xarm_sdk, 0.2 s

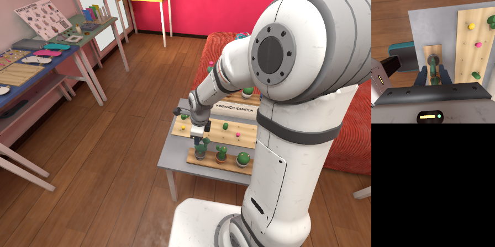R 401 176 169, 0 0 -100, 100 -5 0, 30. Base. Camera 0 163 752, 63 10 -77, 16 -99 0
arm.set_servo_cartesian([400.7, 176.0, 168.7, 180.0, 0.3, 87.2])
arm.set_gripper_position(234)
base.move(0.0, 0.0, 0.0)

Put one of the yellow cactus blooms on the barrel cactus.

arm.set_servo_cartesian([400.9, 175.0, 181.5, 179.9, 0.2, 87.2])
base.move(0.1, 0.0, 0.0)
